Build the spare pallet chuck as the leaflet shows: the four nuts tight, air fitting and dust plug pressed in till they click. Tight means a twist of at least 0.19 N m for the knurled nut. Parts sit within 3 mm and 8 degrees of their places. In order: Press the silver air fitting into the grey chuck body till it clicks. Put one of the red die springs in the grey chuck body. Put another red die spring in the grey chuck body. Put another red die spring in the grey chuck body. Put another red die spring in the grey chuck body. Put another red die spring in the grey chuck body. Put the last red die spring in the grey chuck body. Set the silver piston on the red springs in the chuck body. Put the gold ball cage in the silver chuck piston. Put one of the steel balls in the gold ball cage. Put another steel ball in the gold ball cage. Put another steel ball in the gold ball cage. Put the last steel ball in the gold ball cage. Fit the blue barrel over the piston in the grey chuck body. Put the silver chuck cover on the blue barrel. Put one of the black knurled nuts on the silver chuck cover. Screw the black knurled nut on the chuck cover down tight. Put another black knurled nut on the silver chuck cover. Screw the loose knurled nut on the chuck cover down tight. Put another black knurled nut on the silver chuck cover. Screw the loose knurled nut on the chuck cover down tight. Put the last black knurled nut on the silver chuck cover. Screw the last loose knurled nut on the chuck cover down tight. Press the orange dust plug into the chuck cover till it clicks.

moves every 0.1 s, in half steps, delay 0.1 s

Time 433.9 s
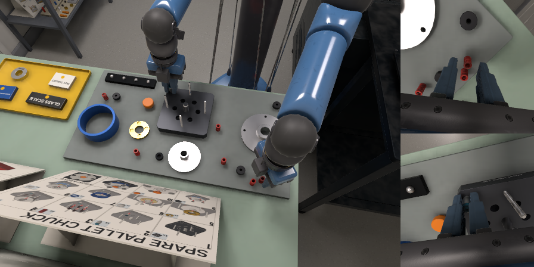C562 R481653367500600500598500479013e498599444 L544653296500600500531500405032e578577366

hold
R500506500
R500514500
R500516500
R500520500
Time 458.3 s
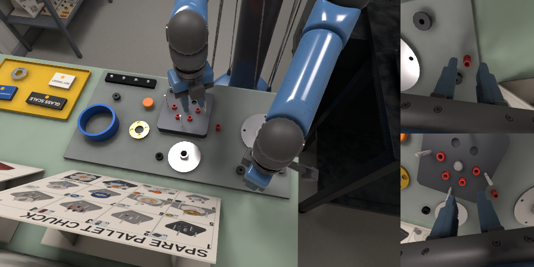C562 R500636339500600500590500543032e500593418 L538652294500600500447500415032e573571362

R553532489500422500500
R551550488500428500500
R541558489500442500500
R530556492500456500500
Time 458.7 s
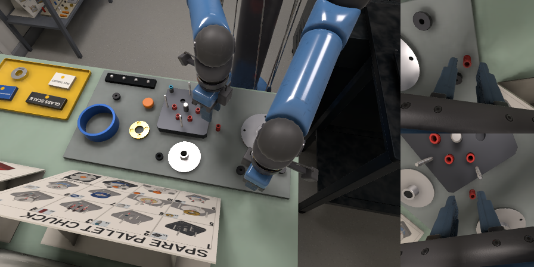C562 R512643337500600500550500587032e504591416 L538652294500600500447500415032e573571362

R518542497498474499500
R507524500498490499500
R502510501
hold
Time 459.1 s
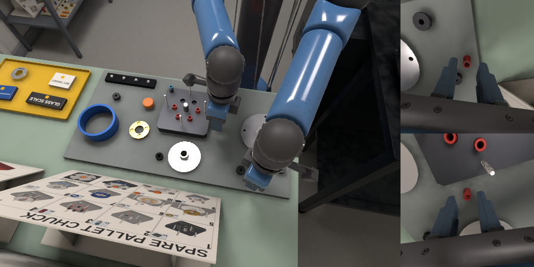C562 R516652335500600500529500596032e505591415 L538652294500600500447500415032e573571362

R500498500500500500500
hold
R500502500
R500510500
R500518500
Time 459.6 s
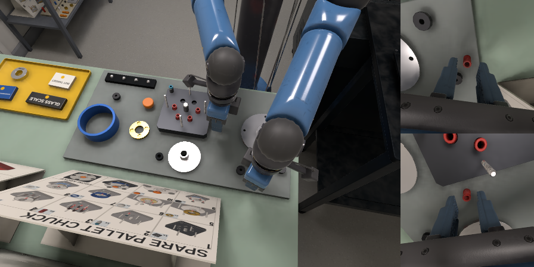C562 R516653335500600500529500596032e505591414 L538652294500600500447500415032e573571362

R500522500
R500522500
R500512500
hold
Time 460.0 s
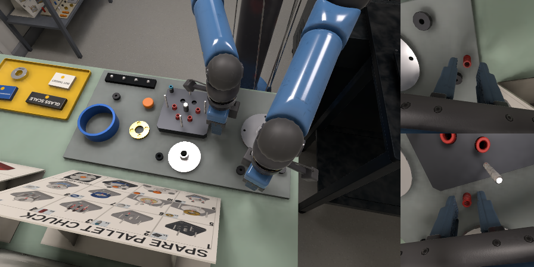C562 R516657335500600500529500596032e505591414 L538652294500600500447500415032e573571362

hold
R499500502500500500468
hold
hold
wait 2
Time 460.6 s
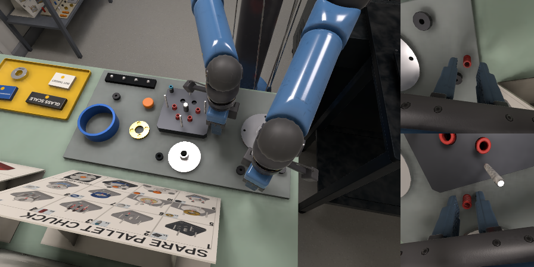C562 R516658335500600500529500596021e505591414 L538652294500600500447500415032e573571362

hold
hold
hold
R500484500
R500466500
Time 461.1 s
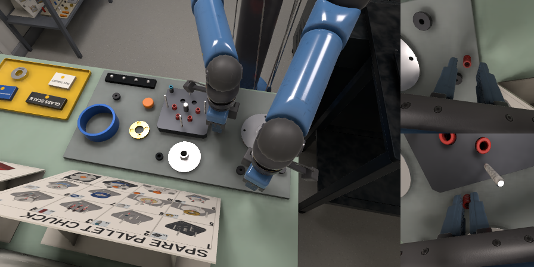C562 R516658335500600500529500596013e505591414 L538652294500600500447500415032e573571362

R499444502
R494426506500496500500
R481420517500488500500
R467426529502482501500
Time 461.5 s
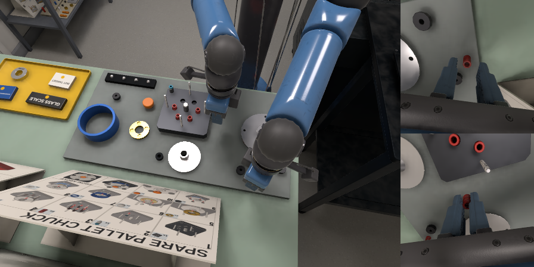C562 R515644336500600499527501596013e505591415 L538652294500600500447500415032e573571362

R454444540502476501500
R446464545503470499500 L499500502
R442490548503468499500
R444514549500468500500
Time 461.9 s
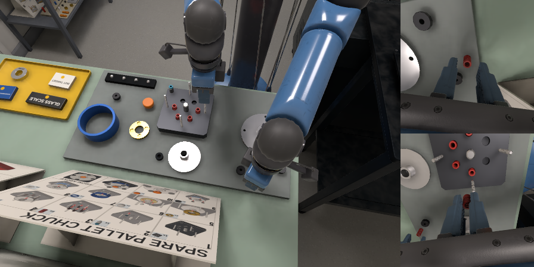C562 R505633345500600500507500600013e502594421 L538652294500600500447500415032e573571362

R444540549499468502500
R448560546501470503500
R458564536500478500500
R469558526500484500500
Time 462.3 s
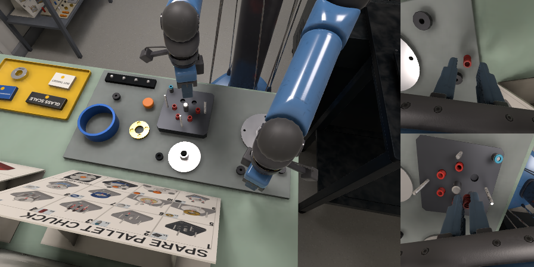C562 R493643355500600500484500599013e499597432 L538652294500600500447500415032e573571362

R482542515500490500500
R494524506499496502500
R499512502
hold
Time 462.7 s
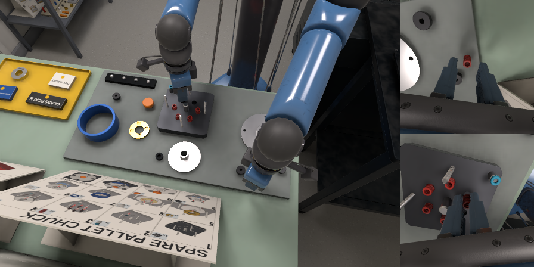C562 R490651358500600500478500597013e499598437 L538652294500600500447500415032e573571362

hold
hold
R502500501
R502504501
R502508501
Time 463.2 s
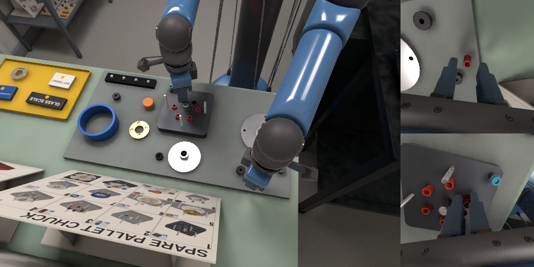C562 R490651358500600500478500598013e499598437 L538652294500600500447500415032e573571362

R500508500
R500506500
hold
hold
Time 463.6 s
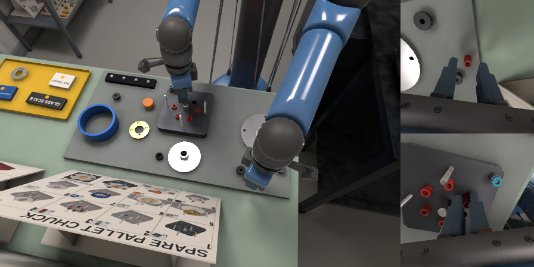C562 R490652358500600500478500598013e499598437 L538652294500600500447500415032e573571362

hold
R500498500
R500494500
R500494500
hold
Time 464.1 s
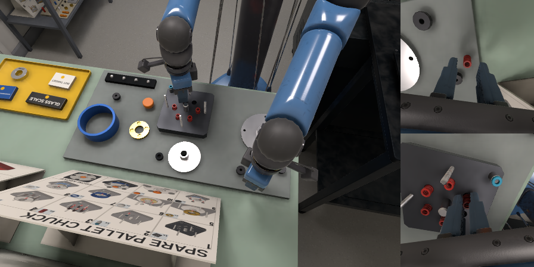C562 R490652358500600500478500598013e499598437 L538653294500600500447500415032e573571362

hold
hold
R499500502
hold
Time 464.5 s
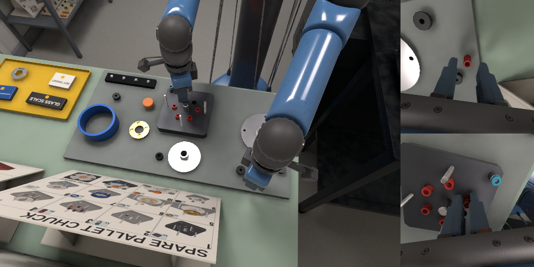C562 R490652358500600500478500598013e499598437 L538652294500600500447500415032e573571362

R500502500
R500506500
R500506500
R500504500
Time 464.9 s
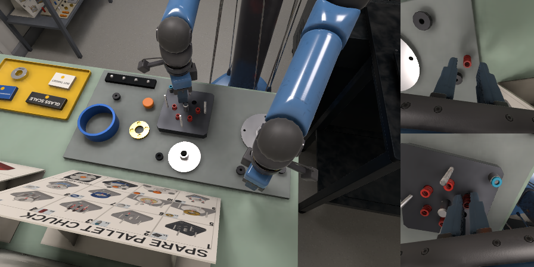C562 R490653358500600500478500598013e499598437 L538652294500600500447500415032e573571362

hold
hold
hold
R500506500 L500510500
R500514500 L500520500
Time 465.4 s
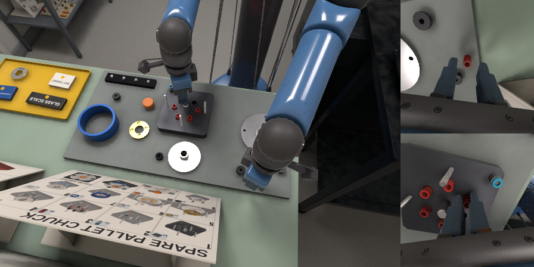C562 R490653358500600500478500598013e499598437 L538653294500600500447500415032e573571362

L501522498
L500520500
L500512500
hold
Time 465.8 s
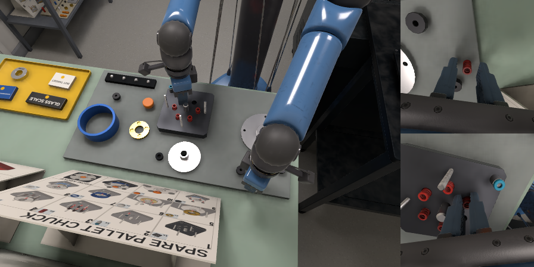C562 R490655358500600500478500598013e499598437 L538658294500600500447500415032e572568359

hold
R501500503500500500510 L501500503500500500468
R502500501500500500507
R500500500 L500500500
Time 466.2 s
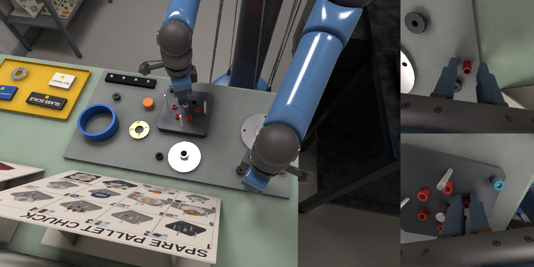C562 R490655358500600500478500598013e499598437 L538658294500600500447500415032e572568359

hold
hold
hold
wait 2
R500476500 L498490503
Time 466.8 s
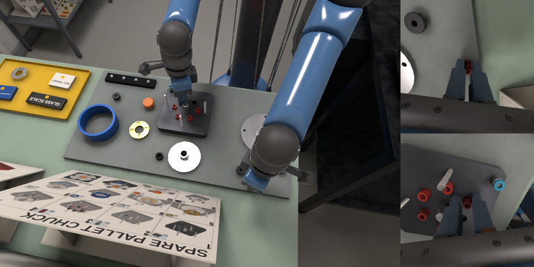C562 R490655358500600500478500598020e499598437 L538658294500600500447500415012e572567359

R500452500 L494478510
R502434501 L483462529
R501428503501500498524 L470450552
R497448501 L457444570
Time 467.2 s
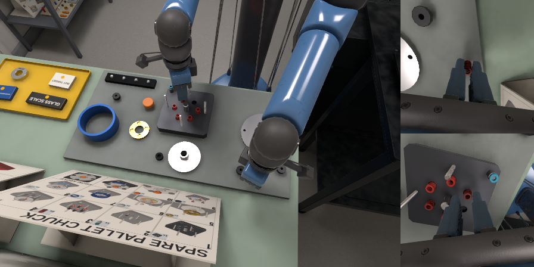C562 R490646358500600500478500598020e499598437 L536653297500600500447500415012e573573365

R490474497 L448442583
R470490487 L444444590
R447498476 L444446590
R428500468 L444456590
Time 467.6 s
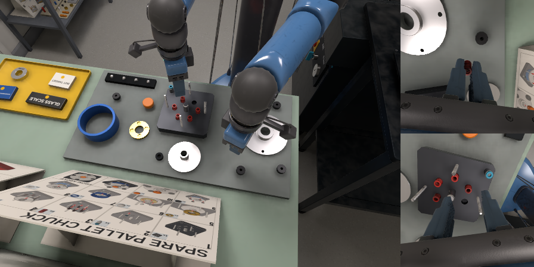C562 R487638357501600500478500598044e498597434 L525640314500600499447499415012e573583379

R415502463 L442466589
R416516465 L442480589
R427530470 L444492590
R449538480 L447504587
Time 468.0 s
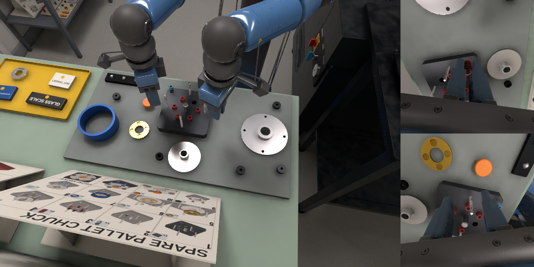C562 R469640349501600501478500597044e492594424 L512633334500600500447500415012e570586389

R470536487 L448516583
R487522495 L458538568
L470558552
R502502501499500502500 L481562528
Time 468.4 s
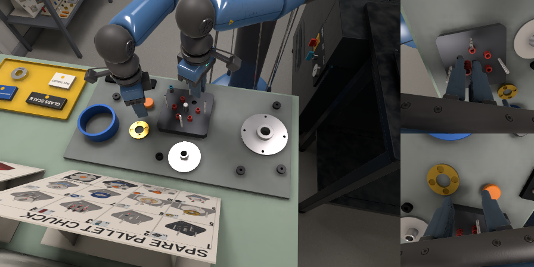C562 R461647346501600500478500598044e489593420 L501637352500600500447500415012e567588396

L493558512
L498544503
L500526500
L500510500
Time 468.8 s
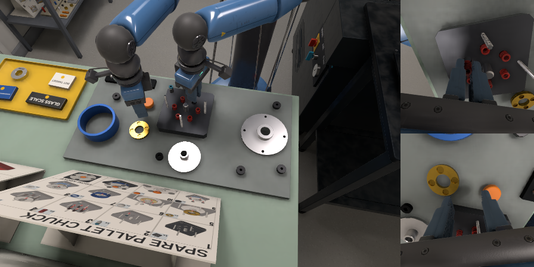C562 R461647346500600500478500597044e489593421 L499650356500600500447500415012e567588398

R500498500
hold
hold
L500502500
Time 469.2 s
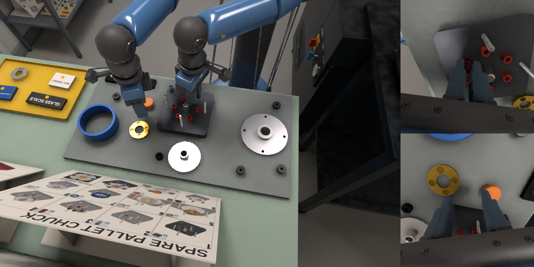C562 R461647346500600500478500597044e489593421 L499651356500600500447500415012e567588398

L500506500
L500508500
L500508500
L499504502
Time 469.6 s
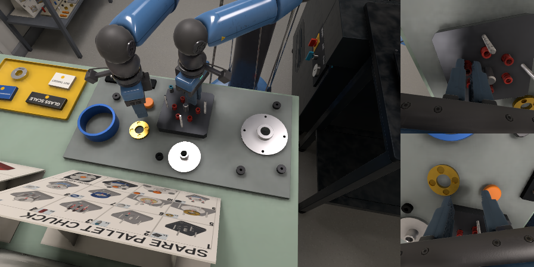C562 R461647346500600500478500598044e489593421 L499652356500600500447500415012e567588398

L500504500
L500504500
hold
L500500500
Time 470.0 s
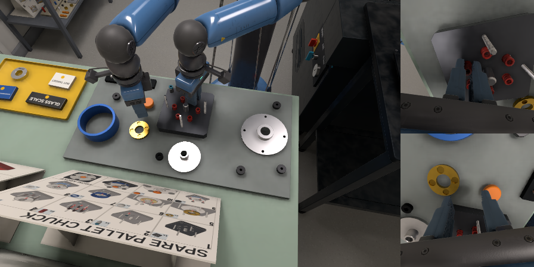C562 R461647346500600500478500598044e489593421 L499653356500600500447500415012e567588398

L500506500
L500512500500500500510
L500510500500500500508
hold
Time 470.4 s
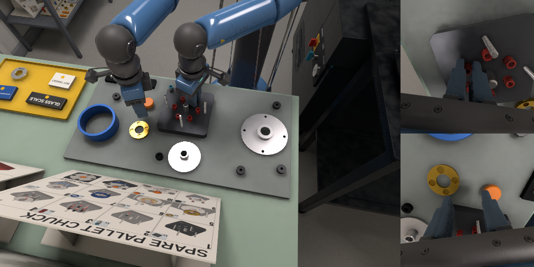C562 R461647346500600500478500598044e489593421 L499655356500600500447500415012e566588398

hold
hold
hold
L501498503
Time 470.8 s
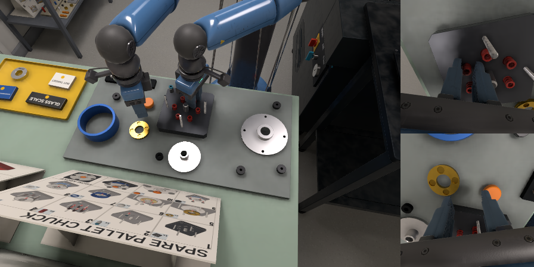C562 R461647346500600500478500598044e489593421 L499655356500600500447500415020e566588397

hold
hold
hold
L500476500
L500452500
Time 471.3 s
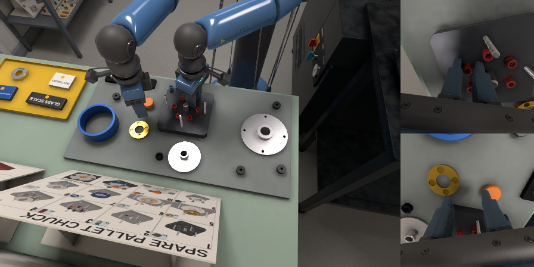C562 R461647346500600500478500598044e489593421 L499655356500600500447500415020e566588398

L500434500
R503500499 L502428501500500500540
R506500494 L500450500500500500540
R513498485 L503476499500500500540
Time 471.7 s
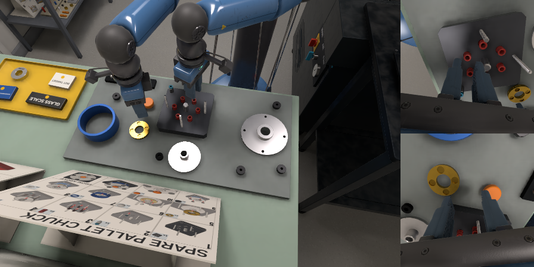C562 R461647346500600500478500598044e489593421 L499643356500600500447500415020e567588398

R525500473 L517492491500500500540
R538500462 L534500481501500498535
R544498456 L562500469
R545498454 L589500457
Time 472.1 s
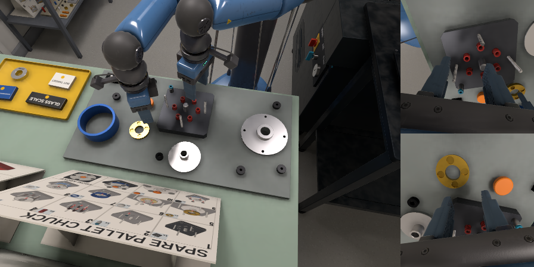C562 R467647340500600500478500598044e490591416 L502638354500600500447500415058e569589398

R546500453 L605500450
R545502454 L609504447
R544504456 L607518446
R543506453 L604536447498500499500
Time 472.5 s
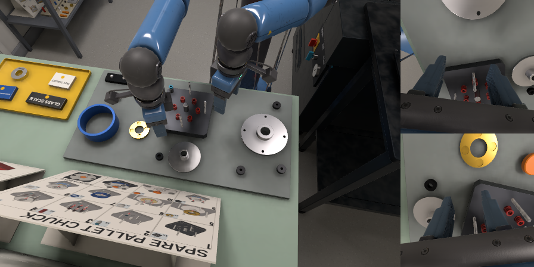C562 R477648330500600500478500597044e492587408 L524639343500600501447500415065e581593398

R543508453 L594552453
R542510455 L583560460
R539508460 L558546471
R533506466 L533528482
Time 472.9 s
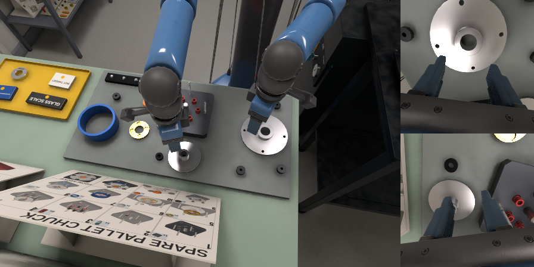C562 R486650319500600500478500598044e495581398 L546649333500600500447500415065e590596399

R523504476 L516514493
R513502485
hold
hold
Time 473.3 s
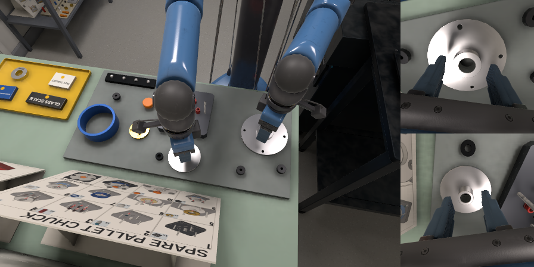C562 R492651313500600500478500598044e497576391 L550653330500600500447500415065e591596399

hold
hold
R500514500
R500528500
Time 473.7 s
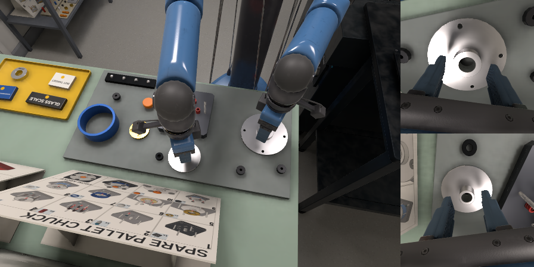C562 R492651313500600500478500598044e497576391 L550653331500600500447500415065e591596399

R500532500
R498528499
R498516499
hold
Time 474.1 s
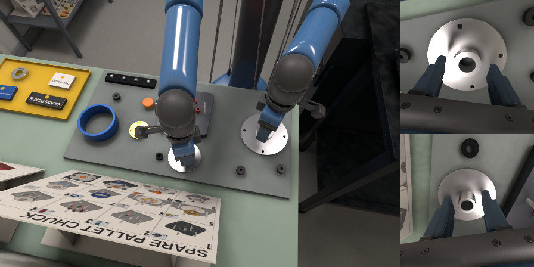C562 R492657313500600500478500598044e496574389 L550653331500600500447500415065e591596399

hold
R502500501500500500468
hold
hold
R500498500
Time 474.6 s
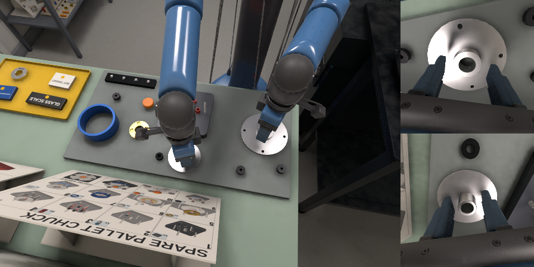C562 R492659313500600500478500598044e496573388 L550653331500600500447500415065e591596399

hold
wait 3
L500500500
hold
hold
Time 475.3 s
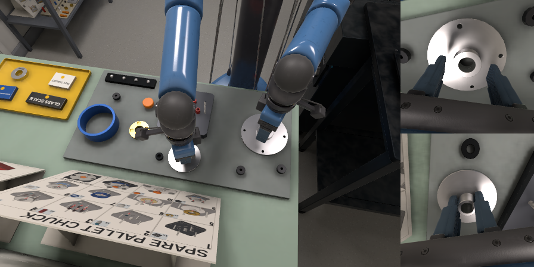C562 R492658313500600500478500597026e496573388 L550653330500600500447500415065e591596399

hold
R500484500
R500468500
R498448499
R501430503
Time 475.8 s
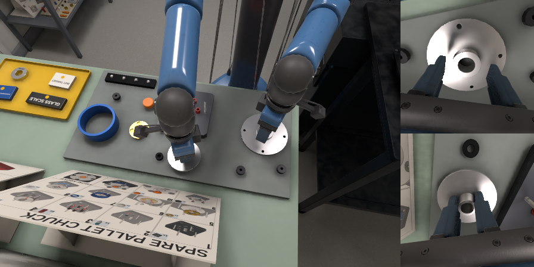C562 R492654313500600500478500598026e497575390 L550653330500600500447500415065e591596399

R501420510
R501424526
R501436547
R502450564
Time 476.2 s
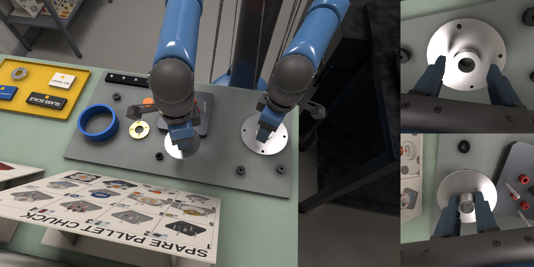C562 R492638317500600500478500597026e497580396 L550653330500600500447500415065e591596399

R502468573
R502484577
R502494580
R502496577
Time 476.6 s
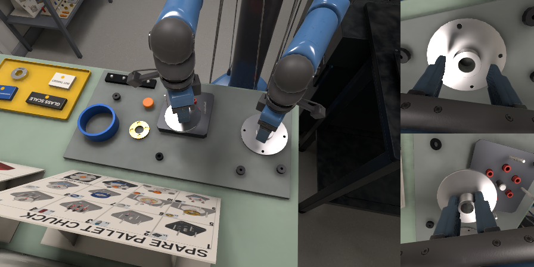C562 R492632333500600500478500597026e497589409 L550653330500600500447500415065e591596399

R502498568
R503506559
R501530542
R499550525
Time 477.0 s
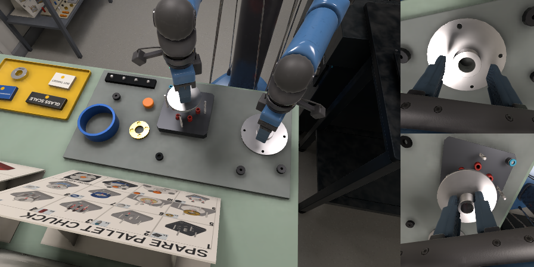C562 R493634347500600500478500597026e498594423 L550653330500600500447500415065e591596399

R500550512
R500538504
R502518501
R502504501
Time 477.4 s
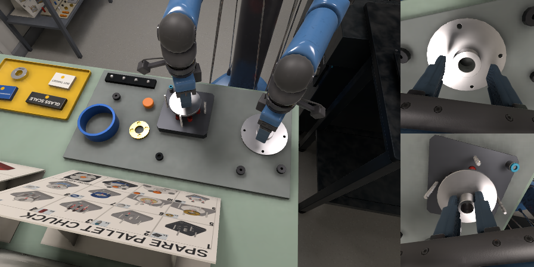C562 R493644349500600500478500598026e498596428 L550653330500600500447500415065e591596399

hold
hold
hold
hold
R500500500
